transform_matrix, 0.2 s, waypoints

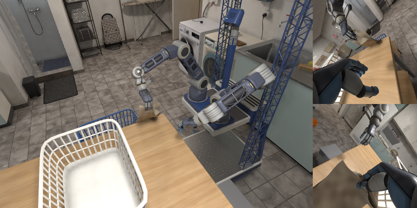R 688 54 1069, 0 1 -100, -1 100 1, 0, tips 12 32 106, 16 44 106, 2 41 107, -11 39 102. L 565 296 1033, 5 -7 -100, -64 76 -9, 48, tips 13 -9 105, 18 -69 106, 4 -69 106, -10 -70 102. Camera 980 925 1825, -28 -73 -63, -91 41 -6
right matrix: -1.000 -0.006 -0.001 0.688 -0.006 1.000 0.014 0.054 0.001 0.014 -1.000 1.069; gripper: 0.000; thumb: 0.012 0.032 0.106; index: 0.016 0.044 0.106; middle: 0.002 0.041 0.107; ring: -0.011 0.039 0.102
left matrix: -0.765 -0.642 0.054 0.565 -0.644 0.762 -0.066 0.296 0.001 -0.086 -0.996 1.033; gripper: 0.048; thumb: 0.013 -0.009 0.105; index: 0.018 -0.069 0.106; middle: 0.004 -0.069 0.106; ring: -0.010 -0.070 0.102

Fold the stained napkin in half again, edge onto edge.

right matrix: -1.000 -0.006 -0.002 0.687 -0.006 1.000 -0.018 0.095 0.002 -0.018 -1.000 1.054; thumb: 0.015 0.051 0.098; index: 0.016 0.031 0.101; middle: 0.004 0.034 0.103
left index: 0.018 -0.070 0.106
